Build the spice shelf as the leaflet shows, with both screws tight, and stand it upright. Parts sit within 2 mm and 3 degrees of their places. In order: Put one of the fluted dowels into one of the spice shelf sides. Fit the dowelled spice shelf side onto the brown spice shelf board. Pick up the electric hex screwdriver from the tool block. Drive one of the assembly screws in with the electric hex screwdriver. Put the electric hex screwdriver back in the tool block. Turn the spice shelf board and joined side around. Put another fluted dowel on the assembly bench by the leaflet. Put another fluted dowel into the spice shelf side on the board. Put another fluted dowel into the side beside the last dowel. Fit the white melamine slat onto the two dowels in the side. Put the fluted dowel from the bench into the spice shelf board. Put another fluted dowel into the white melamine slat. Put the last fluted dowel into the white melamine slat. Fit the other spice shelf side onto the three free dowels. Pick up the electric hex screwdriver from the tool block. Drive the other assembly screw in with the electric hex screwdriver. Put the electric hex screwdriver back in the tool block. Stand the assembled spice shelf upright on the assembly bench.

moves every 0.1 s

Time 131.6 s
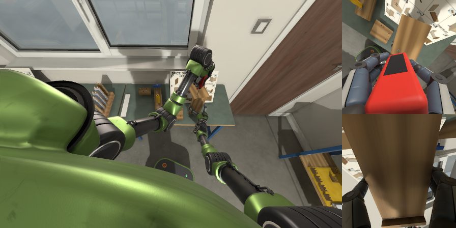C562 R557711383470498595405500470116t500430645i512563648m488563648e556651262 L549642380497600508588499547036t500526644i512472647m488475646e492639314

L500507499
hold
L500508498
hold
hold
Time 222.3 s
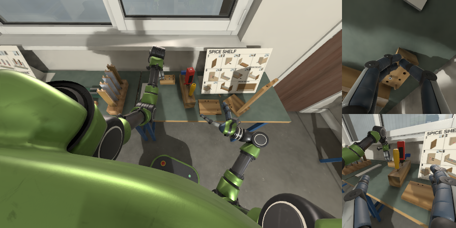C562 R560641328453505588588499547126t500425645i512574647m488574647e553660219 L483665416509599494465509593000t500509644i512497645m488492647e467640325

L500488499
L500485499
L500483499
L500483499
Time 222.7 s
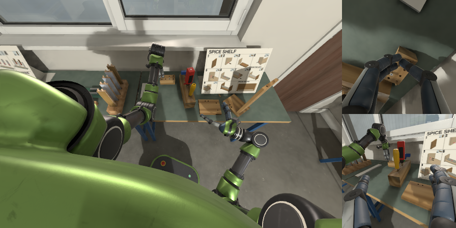C562 R560641328453505588588499547126t500425645i512574647m488574647e553660219 L483661416509599494465509593000t500509644i512497645m488492647e467639326

L500487499
hold
hold
hold
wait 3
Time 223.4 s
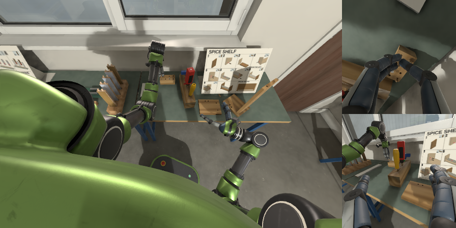C562 R560641328453505588588499547126t500425645i512574647m488574647e553660219 L483658416509599494465509593000t500509644i512497645m488492647e468638327

L501499499
hold
hold
R504491498 L502493489501499499500
R509480496 L505485478502500498500
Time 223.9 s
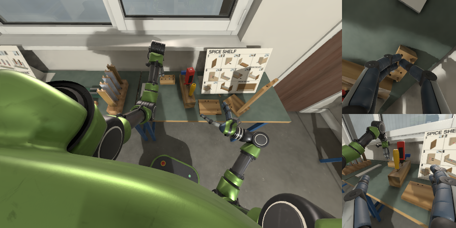C562 R561640328453505588588499547126t500425645i512574647m488574647e554660219 L483658415510599494464509593000t500509644i512497645m488492647e468638326

R517463492 L511474461503500496500
R523449489 L519466448504501494500
R527437487 L528462437504502493500
R529431486 L534461432505504493500
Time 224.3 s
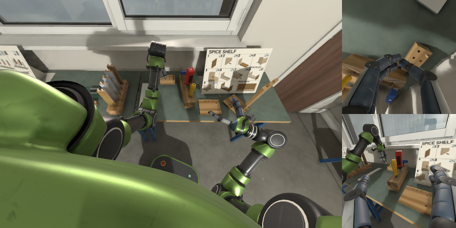C562 R568624325453505588588500547126t500425645i512574647m488574647e558660225 L490647399516599499466506594000t500509644i512497645m488492647e469643319

R530428485 L540462430505507493500
R530428484 L544465431505510494500
R529430484 L548468434505514494500m500507497
R527435486 L551472436505518495500
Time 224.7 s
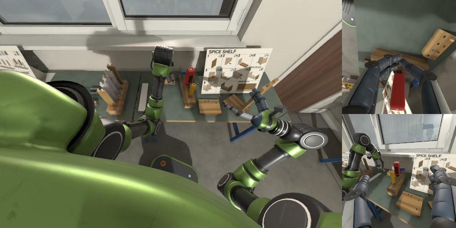C562 R577602321453505588588500547126t500425645i512574647m488574647e570658236 L503637378522597503477502597000t500509644i512497645m488492647e472648310

R523446488 L556478439505522496500
R517459491 L560484442505526497500
R510475494 L564492449505529498500
L566500457505531500500
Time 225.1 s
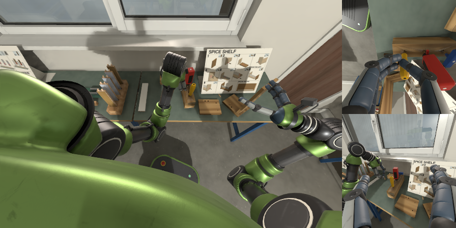C562 R583589318453505588588500547126t500425645i512574647m488574647e582654244 L522632361526597503504496600000t500509644i512497645m488492647e478650303

L569509467505532501500
L572518476504533503500
L575525486503531504500
L579529493502528505500
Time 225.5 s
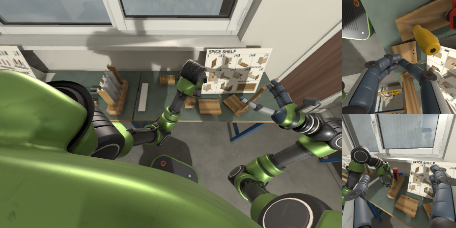C562 R583589318453505588588500547126t500425645i512574647m488574647e583653244 L545638353522598498538493592000t500509644i512497645m488492647e485649299

L581530499500523506500
L582530501499520507500
L583528503499516508500
L584526503499513508500
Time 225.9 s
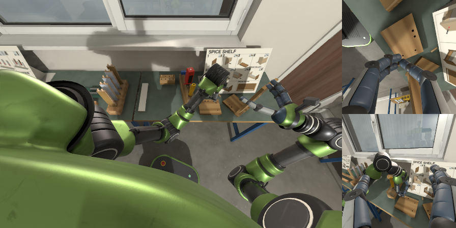C562 R583589318453505588588500547126t500425645i512574647m488574647e583654244 L570647353512599493558499582000t500509644i512497645m488492647e496644300

L586525504498510508500
L585524505498508508500
L577524507498507507500
L566523508498505505500
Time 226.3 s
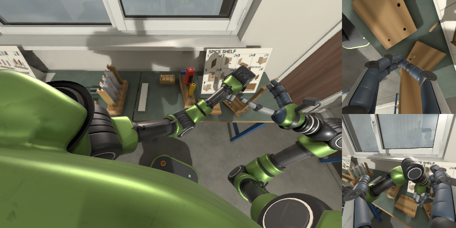C562 R583589318453505588588500547126t500425645i512574647m488574647e582654244 L596655355501599490565507576000t500509644i512497645m488492647e513630304

L548523508499504503500
L532524507499502502500
L518525504
L509525502
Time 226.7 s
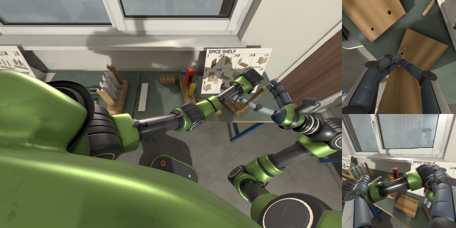C562 R583589318453505588588500547126t500425645i512574647m488574647e582654244 L607663357498599488566510574000t500509644i512497645m488492647e522618307

L503518501
Lt500499500i500499500
Lt500500501i500498501m500505498
hold
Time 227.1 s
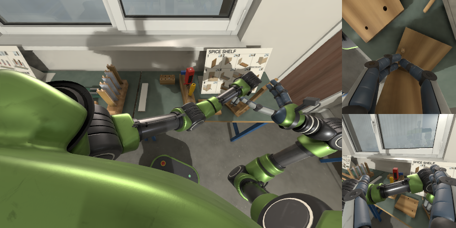C562 R583589318453505588588500547126t500425645i512574647m488574647e582654244 L608667357498599488566510574000t500510645i512496645m488493646e523618307

Lt500499500
Lm500503499
hold
hold
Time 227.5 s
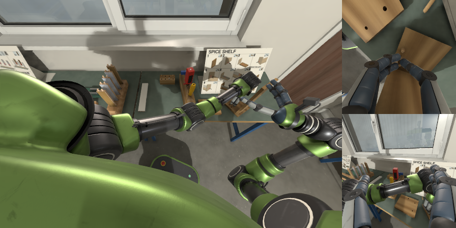C562 R583589318453505588588500547126t500425645i512574647m488574647e582654244 L608667357499599488566510574000t500511646i512495646m488493646e522618307

R498499500 L498499499t500496499i500501500m500504499
R497499500 L497499500
hold
L498499500
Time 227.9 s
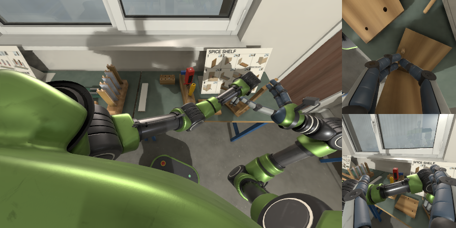C562 R582589318453505588588500547126t500425645i512574647m488574647e582654244 L607667357499599488566510574000t500510646i512496646m488492647e522618307

hold
hold
Lt500498499i500498500m500505498
hold
hold
Li500498500
Li500498500
Li500498500
Li500498500
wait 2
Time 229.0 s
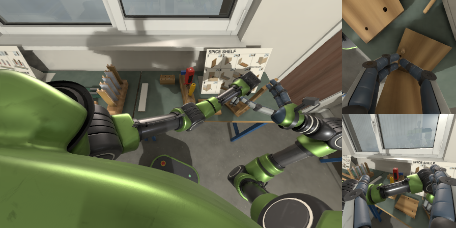C562 R582589318453505588588500547126t500425645i512574647m488574647e582654244 L608667357499599488566510574001t500510646i512491646m488492647e522618307

Li500498500
Li500498500
Li500498500
Li500498500
Li500498500
Li500498500
Li500498500
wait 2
L498503498503500498500
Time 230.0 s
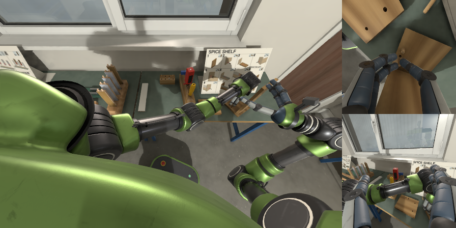C562 R582589318453505588588500547126t500425645i512574647m488574647e582654244 L608667357499599488566510574003t500510646i512488646m488492647e522618307

L497507498504500497500
L497507497504500497500
hold
hold
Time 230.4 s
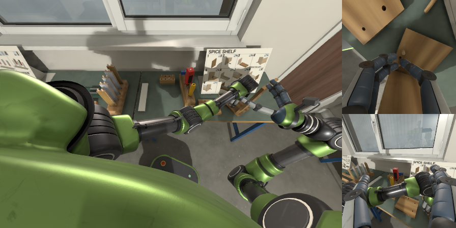C562 R582589318453505588588500547126t500425645i512574647m488574647e582654244 L607669357501600492567505574003t500510646i512487646m488493647e520622305

hold
hold
L499498501503500501500
L498498501506500501500
L499498501506500501500
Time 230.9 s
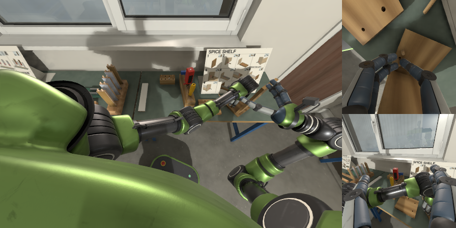C562 R582589318453505588588500547126t500425645i512574647m488574647e582654244 L607669357501600495567504575003t500510646i512487646m488493647e520622304

hold
hold
hold
hold
L498500499
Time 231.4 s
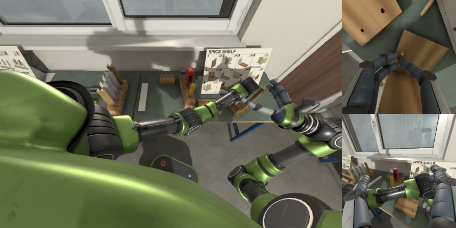C562 R582589318453505588588500547126t500425645i512574647m488574647e582654244 L607669357500600498567501575003t500510646i512487646m488493647e520623304

L497502499
L497503499
L498503499
hold
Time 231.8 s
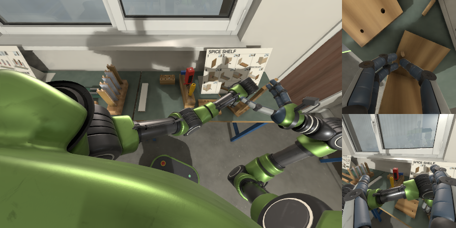C562 R582589318453505588588500547126t500425645i512574647m488574647e582654244 L607670357500600498567501575003t500510646i512487646m488493647e520624304

hold
hold
hold
L499501500
L499503500
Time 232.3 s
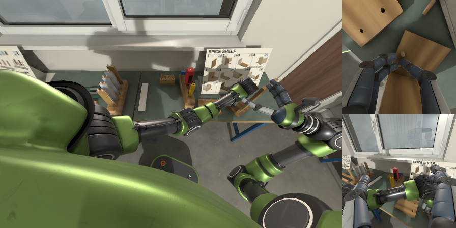C562 R582589318453505588588500547126t500425645i512574647m488574647e582654244 L607670357500600498567501575003t500510646i512487646m488492647e520624303

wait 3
R499499500
hold
hold
Lt500499500i500499500m500503499
Lt500501500i500501500m500501500
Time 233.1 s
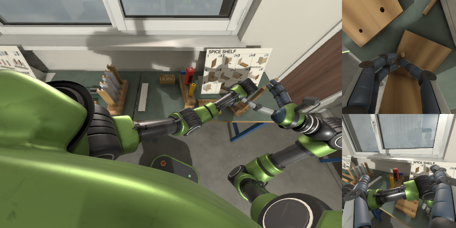C562 R583589318453505588588500547126t500425645i512574647m488574647e582654244 L607671357500600498567501575003t500510646i512487646m488492647e520623304

Lt500502500i500498500m500498500
Lt500503500i500497500m500497500
Lt500504500i500495500m500496500
Lt500504500m500496500
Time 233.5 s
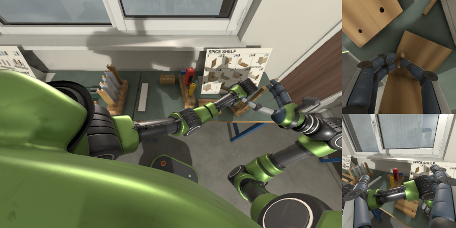C562 R583589318453505588588500547126t500425645i512574647m488574647e582654244 L607671357500600498567501575009t500513646i512484646m488489647e520624303

Lt500504500i500499500m500495500
Lt500503500i500502501
Li500502501
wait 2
Lm500500499
L499496499
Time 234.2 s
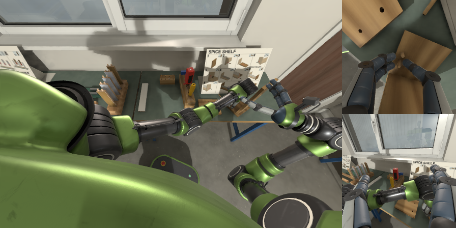C562 R582589318453505588588500547126t500425645i512574647m488574647e582653244 L607671357500600498567501575015t500517646i512485647m488485647e520624303

L499489499
L498485498499500500500
L497486495498500500500
L496491492497500499500
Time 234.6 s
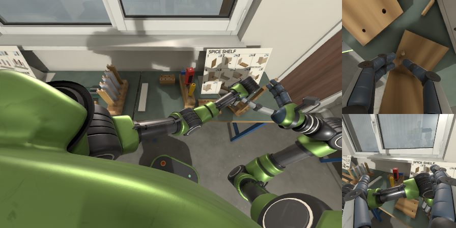C562 R582589318453505588588500547126t500425645i512574647m488574647e582654244 L607668357500600497567502575015t500517646i512485647m488485646e520623304

L495497489496500499500
L496502490496500499500
L497506493
L498509496
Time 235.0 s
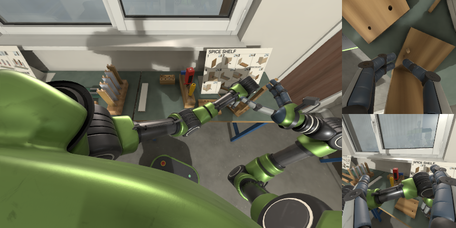C562 R583589318453505588588500547126t500425645i512574647m488574647e582654244 L606668354501600494567504575015t500516646i512485647m488485646e519625303

L497512498
L497515497
L496517496
L496518496
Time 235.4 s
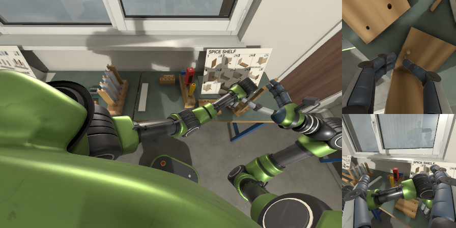C562 R583589318453505588588499547126t500425645i512574647m488574647e582654244 L606669354502600494566503575014t500516645i512485647m488485646e519626303

Lt500501501
hold
hold
L496513496498501502500t500502502
hold
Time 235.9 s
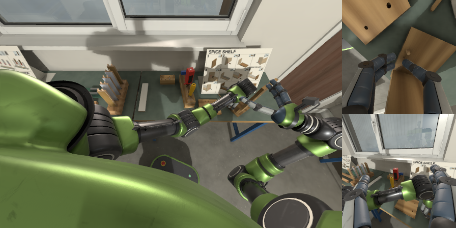C562 R583589318453505588588499547126t500425645i512574647m488574647e583654244 L606670354503600495567502575014t500516644i512485647m488485646e518626303

Lt500502503
hold
Lt500503503
L496509496
L497502497
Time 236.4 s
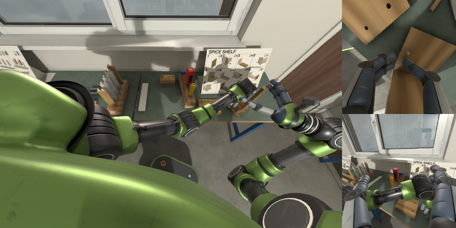C562 R583589318453505588588499547126t500425645i512574647m488574647e583654244 L606670354503600495567502574014t500516645i512485647m488485646e518626303

L497494498
L497485499t500503502
L495474501
L490463503t500500499
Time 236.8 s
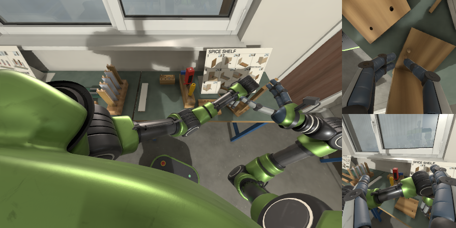C562 R583589318453505588588500547126t500425645i512574647m488574647e582653244 L605665354501600493567504574017t500519647i512485647m488485646e518625303

L486462505t500498498
L485466505
L488475505
L492485503
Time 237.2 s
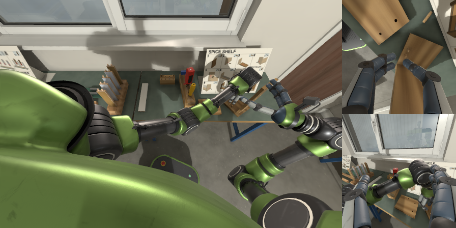C562 R583589318453505588588500547126t500425645i512574647m488574647e582653244 L601655356501600493567504574015t500517645i512485647m488485646e518625305

hold
hold
hold
hold
L490493503499498499500t500508500i500491500m500491500
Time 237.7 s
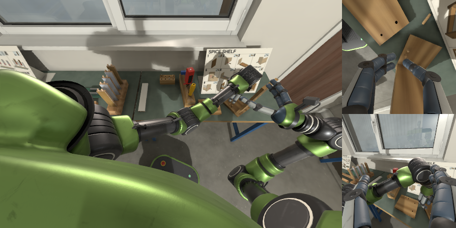C562 R583589318453505588588500547126t500425645i512574647m488574647e582654244 L601654356501600493567504574015t500517645i512485647m488485646e518625305

L480487508499497497500t500517500i500483500m500483500
L464477518499495495500t500524500i500475500m500475500
L451471526499493494500t500521500i500478500m500479500
L441465533499492493500m500486500
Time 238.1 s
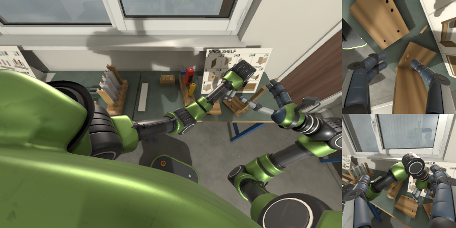C562 R582589318453505588588500547126t500425645i512574647m488574647e582654244 L592649360506600492564502577057t500538646i512464647m488464647e513628307

L435462535500491492500
L432460534501491492500
L431458532503491492500
L431458530504492492500
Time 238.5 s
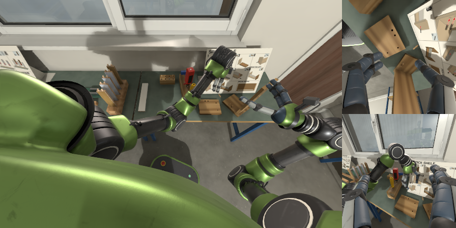C562 R583589318453505588588500547126t500425645i512574647m488574647e582653244 L572636371516599494556496583069t500544646i512457647m488458647e503633313

L430459528506491491500
L428461525508490491500
L426463522510489490500
L427468519511488490500
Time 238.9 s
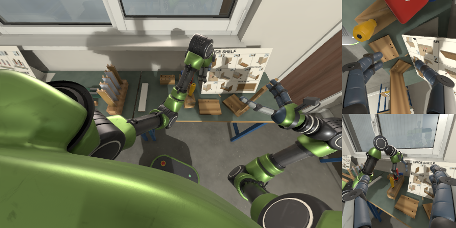C562 R583589318453505588588500547126t500425645i512574647m488574647e582653244 L551624381526596504546484588070t500544646i512457647m488457647e493636317

L429476516512486491500
L433488514512485492500
L436500514512483494500
L436513518510481496500
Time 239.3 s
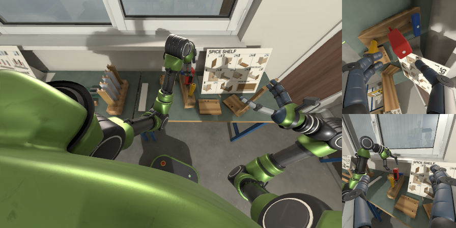C562 R583589318453505588588500547126t500425645i512574647m488574647e583653244 L529618386534592521529469590070t500544646i512457647m488457647e481642315

L435522524508479499500
L436528530506479502500
L441530534504481504500
L452527532503484505500
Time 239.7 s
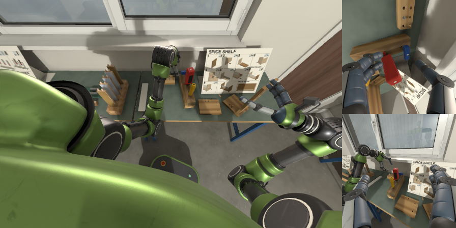C562 R583589318453505588588499547126t500425645i512574647m488574647e583653244 L510626396528590535509462592070t500544646i512457647m488457647e472648309

L465521526502488504500
L479513516
hold
hold
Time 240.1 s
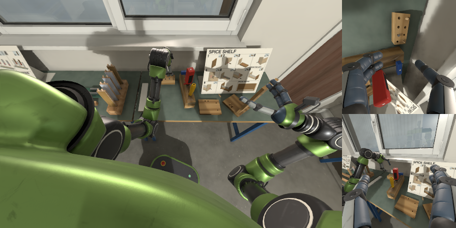C562 R583589318453505588588500547126t500425645i512574647m488574647e583653244 L501632403521590538501461592070t500544646i512457647m488457647e469649308

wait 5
L500499499
hold
hold
R499498499 L500498499
R499493499e500493500 L500493499e501493501
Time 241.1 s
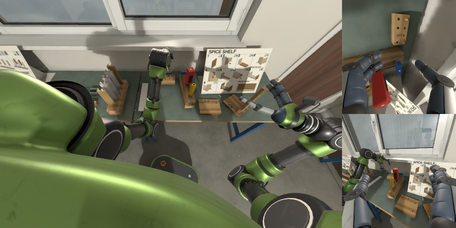C562 R583589318453505588588500547126t500425645i512574647m488574647e583653244 L501632403521590539501460592070t500544646i512457647m488457647e469649308

R499485499e500485500 L500485499e500485501
R499475499e501477501 L500476499e501476502
R499468499e503472503 L499468499e501471504
R499466499e504470503 L499466499e502470504
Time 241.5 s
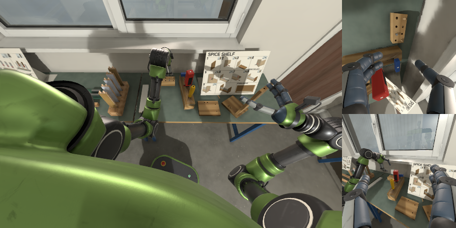C562 R583588318453505588588500547126t500425645i512574647m488574647e583653244 L501631403521590539501460592070t500544646i512457647m488457647e469649309

R500468499e502471502 L499468499e501470503
R500471499e501471501 L499471499e501471502
R500472499e500472500 L499472499e500472501
R499472499e499472500 L499472499e500472501
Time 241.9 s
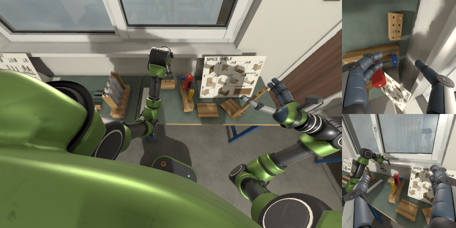C562 R583587318453505588588499547126t500425645i512574647m488574647e584653245 L501630403521590539501461592070t500544646i512457647m488457647e469649309

R499472499e499472500 L500472499e500471501
R499471499e500472500 L500471499e501471501
R499472499e500472500 L500472499e500471501
R499473499e499473499 L499473499e500472500
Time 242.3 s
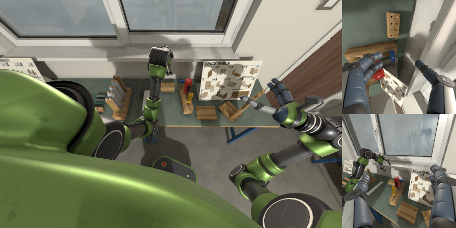C562 R583587318453505588588500547126t500425645i512574647m488574647e584653245 L501630403521590539501460592070t500544646i512457647m488457647e469649309

R499478499e496474497 L499478499e499474497
R499485499e496481497 L499485499e499481497
hold
hold
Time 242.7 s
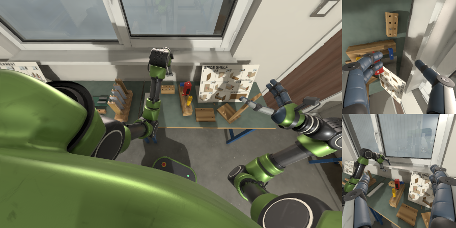C562 R583589318453505588588500547126t500425645i512574647m488574647e583654244 L501632403521590539501460592070t500544646i512457647m488457647e469650308

hold
hold
L492507497498493499500
L482517494496485498500
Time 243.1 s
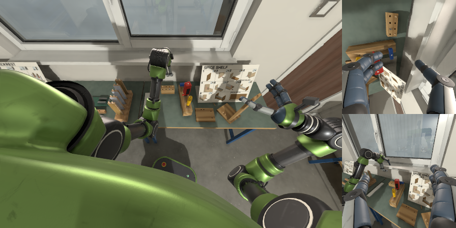C562 R583589318453505588588500547126t500425645i512574647m488574647e582654244 L500632403520590539499461592070t500544646i512457647m488457647e469650308

L468533490492474497500
L457545487489464497500
L448555485486457496500
L443559483485452496500
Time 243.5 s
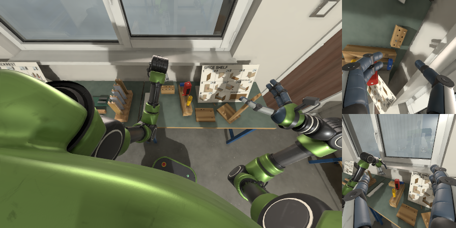C562 R583589318453505588588499547126t500425645i512574647m488574647e583654244 L489645400512593534467471590070t500544646i512457647m488457647e467653302

L440561483485450496500
L439562483485449496500
L438562483485449496500
L438562482484450496500
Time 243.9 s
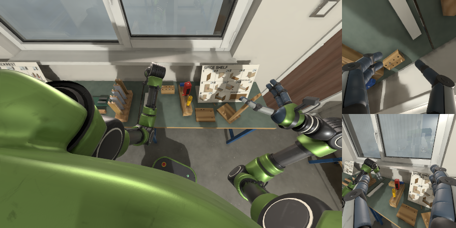C562 R583589318453505588588500547126t500425645i512574647m488574647e583654244 L470665395502598521423488563070t500544646i512457647m488457647e463654299

L440561482485451496500
L444558483486454496500
L454550485488461497500
L466541487491471498500
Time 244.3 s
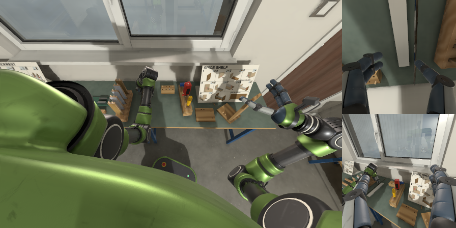C562 R583589318453505588588499547126t500425645i512574647m488574647e583654244 L452684389500600505402499518070t500544646i512457647m488457647e459654301

L482536488494482499500
L495534487497490500500
L503534487
L506531487
